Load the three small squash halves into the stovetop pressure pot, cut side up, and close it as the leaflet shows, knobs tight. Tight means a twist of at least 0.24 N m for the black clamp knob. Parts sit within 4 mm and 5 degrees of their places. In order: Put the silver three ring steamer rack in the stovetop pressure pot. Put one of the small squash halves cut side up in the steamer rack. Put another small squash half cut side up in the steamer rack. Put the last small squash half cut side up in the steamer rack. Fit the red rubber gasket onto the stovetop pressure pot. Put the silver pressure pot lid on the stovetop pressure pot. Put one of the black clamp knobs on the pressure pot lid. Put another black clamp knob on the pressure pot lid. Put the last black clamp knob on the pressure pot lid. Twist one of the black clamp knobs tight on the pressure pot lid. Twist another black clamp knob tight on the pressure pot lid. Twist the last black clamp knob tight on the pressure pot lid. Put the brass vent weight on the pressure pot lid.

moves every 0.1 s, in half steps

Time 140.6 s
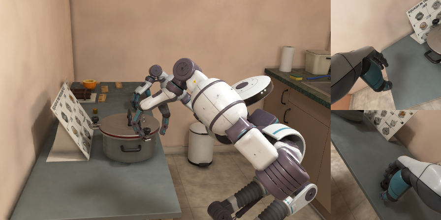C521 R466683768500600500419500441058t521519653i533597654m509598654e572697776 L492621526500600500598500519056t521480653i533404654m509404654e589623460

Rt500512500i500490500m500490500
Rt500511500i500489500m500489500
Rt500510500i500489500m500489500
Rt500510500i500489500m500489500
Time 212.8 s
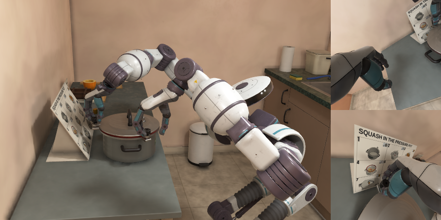C521 R422645614500600498423501564026t521534653i534580655m509579654e499588702 L493620526500600500598500519047t522476653i534409655m509409654e590623460

R501500497504584500500t500499500i500501500m500501500
R501500497504544500500
R500500500502514499500t501499500i500501500
Rm500500499
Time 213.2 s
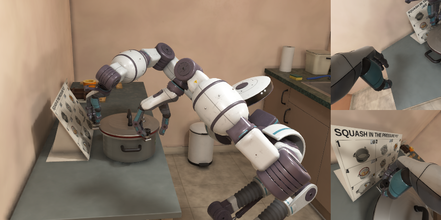C521 R422645614500600499445500583030t520532653i534582655m509581654e497584689 L493620526500600500598500519047t522476653i534409655m509409654e590623460

Rt501496500i500504500m500504500
R501500497502500499500t501494500i499507500m500507500
Ri499505500
R500500500t501499500i500503499
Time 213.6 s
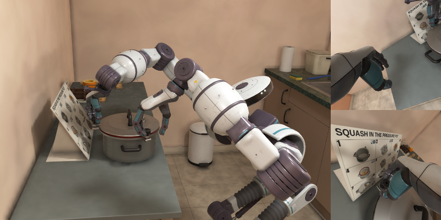C521 R422645613500600500445500583041t521526653i533588655m509587654e496584688 L493621526500600500598500519047t522476653i534409655m509409654e590623460

R499500503500482500500
R499500503500442500500
R501500502500410500500t500501500e513534600
R502500504497398499500
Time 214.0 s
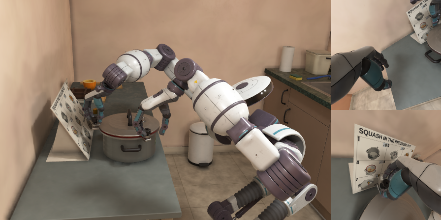C521 R422645613501600501419500558040t521528653i534588654m509588654e498587699 L493621526500600500598500519047t522476653i534409655m509409654e590623460

R501500502497398499500
R500500500497398499500
R500500500496398502500
R501502502496402500500e501580580
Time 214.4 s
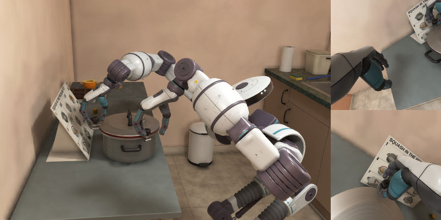C521 R422645613500600502402501479040t521528653i534588654m509588654e499600720 L493620526499600500598501519047t522476653i534409655m509409654e590623460

R499502503496406500500
R498502501497410499500
R498500501497414499500
R500500500497414499500
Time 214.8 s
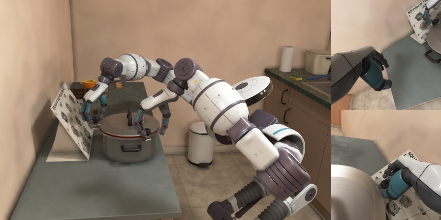C521 R422645613500600502435501424040t521528653i534588654m509588654e497612728 L493620526500600500598501519047t522476653i534409655m509409654e590623460

R499500503496414497500e471546494
R498500501496414497500t500503500i500498500m500497500
R498502501498410496500t500507500i500494500m500494500
R499502498499418498500t500510500i500491500m500491500
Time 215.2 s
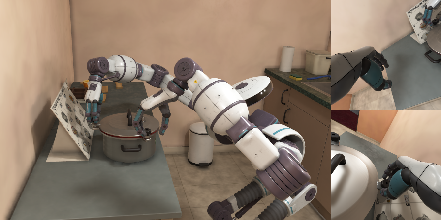C521 R422645614499600500492500400032t521532653i534585654m509584654e491620724 L493620526500600499598501519047t522476653i534409655m509409654e590623460

R499502498499452498500t500511500i500489500m500489500
R500502500499494498500t500501500i499501500m500501500
R503502501501542497500t501510497i499499499m500499498e517500525
R503502501501576497500t502519493i498495497m500495496
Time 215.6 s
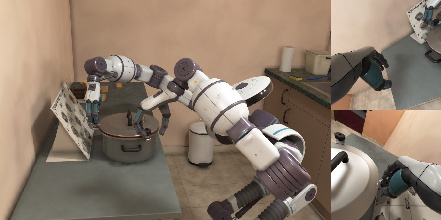C521 R422645614501600501485501401028t521534653i534583654m509582654e489621722 L493621526500600500598500519047t522476653i534409655m509409654e590623460

R502500499500588500500t503522493i499491497m500491496
R501498497499588503500t503520494
R501498497499586503500t503521494i498488497m499489497
R501498497501586502500e524456499
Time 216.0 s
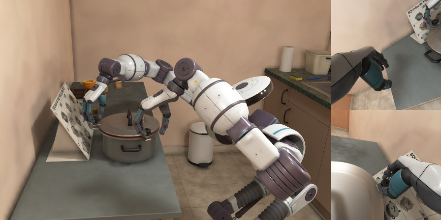C521 R422646614501600500429501429025t521536653i534582654m509581654e497614729 L493620526500600500598500519047t522476653i534409655m509409654e590623460

R500498496501586502500
R500498496501590502500
R501498497501594502500
R499498498503598501500e500428431
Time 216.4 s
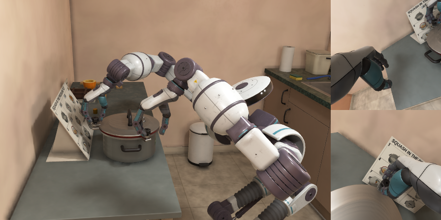C521 R422646614501600499402501479025t521535653i533582654m508580654e500602723 L493620526500600500598500519047t522476653i534409655m509409654e590623460

R499498498503600501500
R499500498503602501500
R499500498503604501500t502517495i499492498m500494497
R499498498504604500500t501506499i500497500m500498500
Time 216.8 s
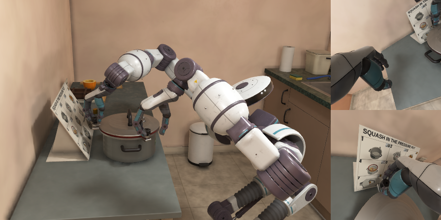C521 R422646614501600498413502550025t521535653i533582654m508580654e499588704 L493620526500600500598500519047t522476653i534409655m509409654e590623460

R499498498504596500500t500499500i500501500m500501500e481468387
R499498498504562500500
Rt500499500i500501500m500501500
Ri500501500
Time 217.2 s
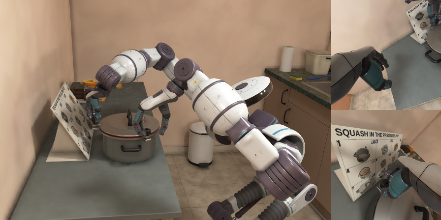C521 R422645613500600500444500583030t520532653i534583654m508582654e497584689 L493621526500600500598500519047t522476653i534409655m509409654e590623460

R503500501502502499500t501498500i500503500m500502500
Rt501496500i500504500m500504500
Ri500502500
R498500501i500501500m500504500
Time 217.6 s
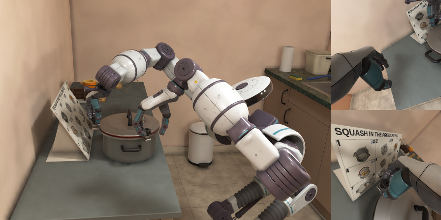C521 R422645613500600500445500583037t521529653i534586654m508585654e497584688 L493621526500600500598500519047t522476653i534409655m509409654e590623460

hold
Ri500501500m501502500
R498500501
hold
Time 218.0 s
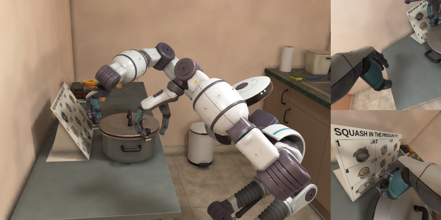C521 R422645614500600500445500583039t521529653i534587654m509588654e497584688 L493620526500600500598500519047t522476653i534409655m509409654e590623460

hold
hold
R500500500500458500500
R500500500500416500500
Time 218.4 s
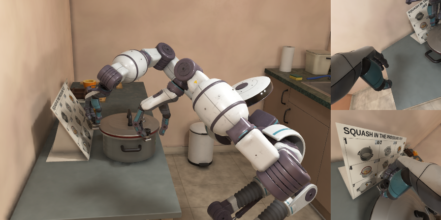C521 R421646613501600501430500571039t521528653i534587654m509588654e497584691 L493621525500600500598500519047t522476653i534409655m509409654e590623460

R503498505498398501500
R502498504497398499500
R501500502497398499500e507570612
R499500498496396502500
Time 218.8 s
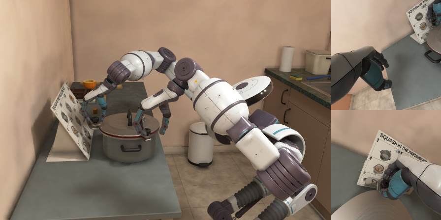C521 R422645614501600502400501505039t521528653i534587654m509588654e499594713 L493620526499600500598501519047t522476653i534409655m509409654e590623460

R498500501496400502500
R499500503497404499500
R501498502497408499500
R500498500496412500500e484564532
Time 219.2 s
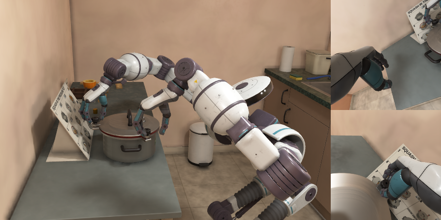C521 R422645614500600502420501440039t521528653i534587654m509588654e499608726 L493620526499600500598501519047t522476653i534409655m509409654e590623460

R500500500495414498500
R498502501496414497500
R500500500497414499500t500502500i500499500m500498500
R500498500499412498500t500505500i500496500m500495500
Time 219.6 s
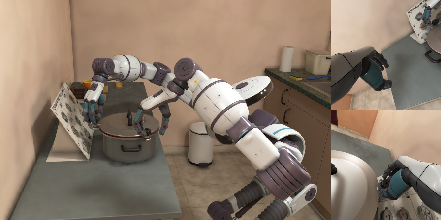C521 R422645614499600501470500405038t521529653i534587654m509587654e494617727 L493620526500600499598501519047t522476653i534409655m509409654e590623460

R500500500499410498500t500509500i500492500m500492500e455528453
R499500498499436498500t500511500i500490500m500490500
R499504498t500500499i500501500m500500499
R502500499501524497500t500507498i499500499m500498498
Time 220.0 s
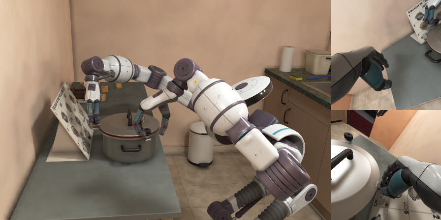C521 R422645614500600500504500400029t522533654i534582655m509582654e488621720 L493621526500600500598500519047t522476653i534409655m509409654e590623460

R501502502501566497500t501517495i499496498m499495497
R501500502500586500500t502522494i499491498m499491497
R502498499499588503500i499490497e540474536
R501498497499588503500t503521494i498488497m500490497
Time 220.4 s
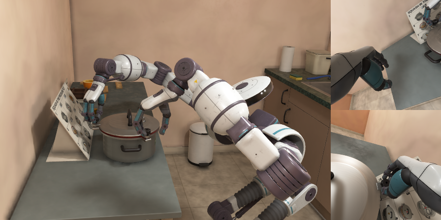C521 R422645614501600501453501412025t521536653i534583654m508581653e495617728 L493620526500600500598500519047t522476653i534409655m509409654e590623460

R499498498499586503500i498488497
R499498498501586502500
R499500498501588502500e514444473
R501500497501592502500
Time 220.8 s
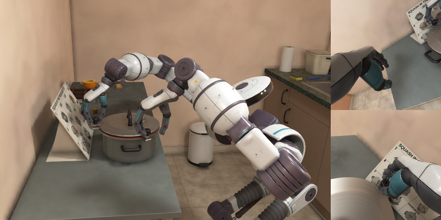C521 R422645614501600499407501464025t521536653i534582654m509580654e500607726 L493620526500600500598500519047t522476653i534409655m509409654e590623460

R499500498501596502500
R499500498503600501500e498424417
R497500499505602502500
R497500499505602502500t503521494m500492497
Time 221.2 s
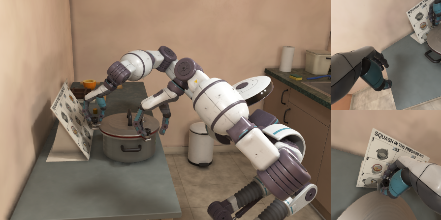C521 R422645614501600499403501526025t521536653i534582654m509580654e500592711 L493620526500600500598500519047t522476653i534409655m509409654e590623460

R497500499504604500500t501510498i499495499m500496499
R497500499503604501500t500501500i500501500m500501500e480462381
R497500499504578500500t500500499
R498500501504536500500t501500500i500501500m500501500
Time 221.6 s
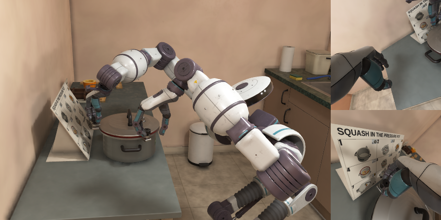C521 R422645614500600499444501583029t519533653i534583654m509581654e498584690 L493621526500600500598500519047t522476653i534409655m509409654e590623460

Rt502500500i500501500m500501500
Rt502500500i500502500m500502500
Rt502496500i500505500m500505500
Rm500505500
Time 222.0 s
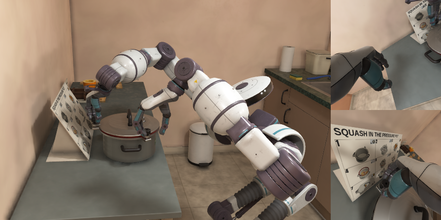C521 R422645614500600500444500583035t521530653i534586654m509584654e497583688 L493620526500600500598501519047t522476653i534409655m509409654e590623460

R499500498500502500500t502496499
Rt500498500m500502500
R500500500500474500500t500499500
R500500500500434500500t500500501
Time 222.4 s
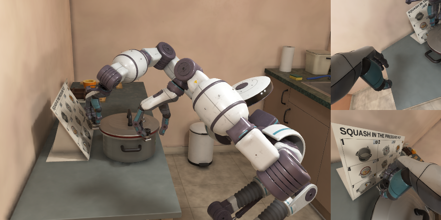C521 R421646613500600500434500575040t522527653i534588654m509587654e498584690 L493621525500600500598500519047t522476653i534409655m509409654e590623460

R501500502500406500500t500501500i499500500
R502498504497398499500
R501500502497396499500m500501501
R498500501498396501500e505576608
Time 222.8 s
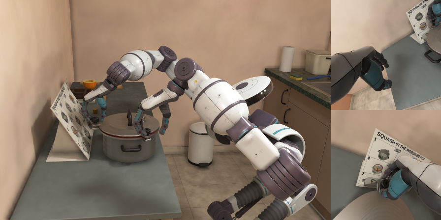C521 R422645614501600502401501512039t522528653i533588654m509588654e500592711 L493620526499600500598501519047t522476653i534409655m509409654e590623460

R500500500496398502500
R501500502496404500500
R501500502496408500500
R500498500497410499500
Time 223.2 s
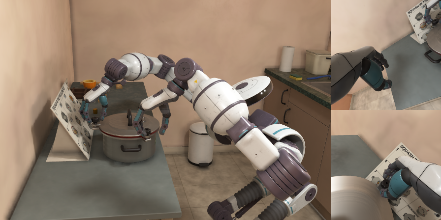C521 R422645614500600501416501446040t522528653i533588654m509588655e499606726 L493620526499600500598501519047t522476653i534409655m509409654e590623460

R498500501497412499500e479562521
R498500501497414499500
R498502501496416497500i500501500m500499499
R500498500496412497500t500503500i500497500m500495499
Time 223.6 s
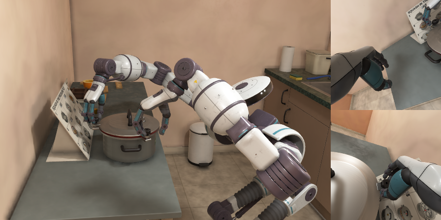C521 R422645614500600501464501407040t522528653i533588654m509588654e495617727 L493620526500600499598501519047t522476653i534409655m509409654e590623460

R500500500499408498500t500507500i500493500m500492500
R497500499499424498500t500510500i500490500m500490500
R496502497499460498500t499511500i500489500m500494500
R499502498499504498500t500502499i500500499m500500499
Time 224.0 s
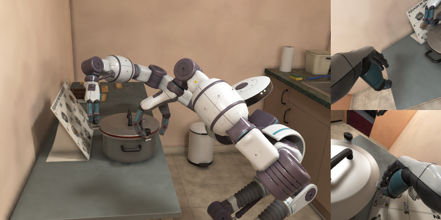C521 R421645613499600500505500400027t522533654i534581655m509580655e488620720 L493621526500600500598500519047t522476653i534409655m509409654e590623460

R501502502501552497500t500512496i499498498m500497498e524494531
R501502502502580499500t502519493i499495497m500494496
R500500500500588500500t502519495i499492498m499492497
R502498499499588503500t502519495i499490498m499491497e535470527
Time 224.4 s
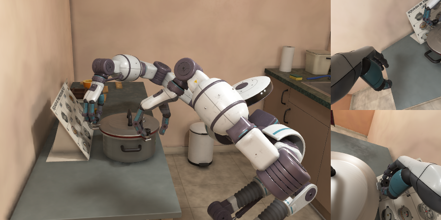C521 R422646614501600501451501413026t521536652i534582654m509580653e494616727 L493620526500600500598500519047t522476653i534409655m509409654e590623460

R501498497499586503500
R499500498499584503500t503521494i498488497m500490497
R499500498501586502500
R499500498501590502500
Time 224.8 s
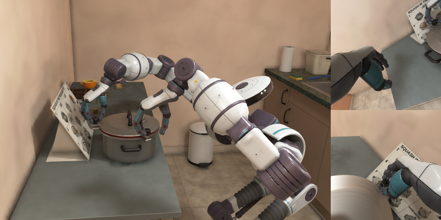C521 R422646614501600500413501450025t521535653i534581654m509579654e499607727 L493620526500600500598500519047t522476653i534409655m509409654e590623460

R499500498503594501500e506430444
R499500498503598501500
R498500496503602501500
R499500498504602503500
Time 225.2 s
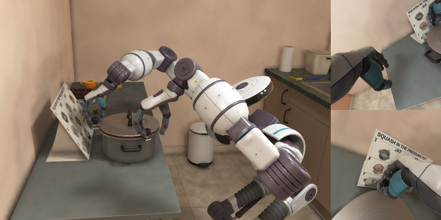C521 R422646614501600498402502519025t521535653i534581654m509579654e501592713 L493620526500600500598500519047t522476653i534409655m509409654e590623460

R499500498504602500500t502515496i499493498m500494498e487442384
R499500498504604500500t501504500i500498500m500499500
R497500499504592500500t500499500i500501500m500501500
R499500498504554500500
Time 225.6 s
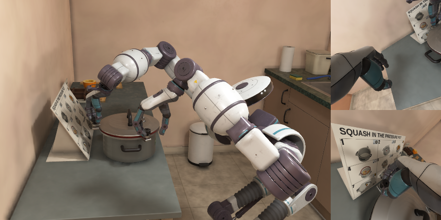C521 R422645614500600499438501579027t521533653i534582654m509580654e499583691 L493620526500600500598500519047t522476653i534409655m509409654e590623460

Rt501500500i500502500m500501500
Rt501500500m500501500
Rt501497500i500504500m500504500
Rt501496500
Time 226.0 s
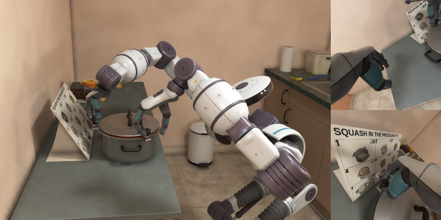C521 R422645614500600500445500583033t521531653i534585654m509583654e498582688 L493620526500600500598501519047t522476653i534409655m509409654e590623460

Rt501496499
R499500498t500498500m500503500
R499500498
Ri499501500
Rm500501500
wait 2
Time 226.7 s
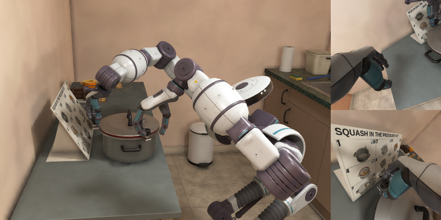C521 R422646613500600500445500583039t521528653i533587654m509587654e498582687 L493620526500600500598500519047t522476653i534409655m509409654e590623460

R500500500500470500500
R500500500499430498500
R502500504499406498500
R502500504498398501500e511554619
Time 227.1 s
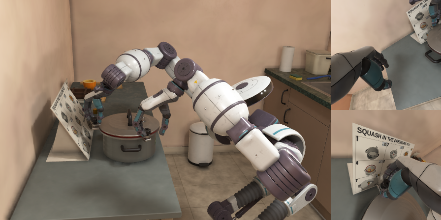C521 R421646613501600501421500562039t521528653i533587654m509587654e500585699 L493621525500600500598500519047t522476653i534409655m509409654e590623460

R503500501496396502500
R500500500497396499500
R501500502497400499500
R501500502496404500500
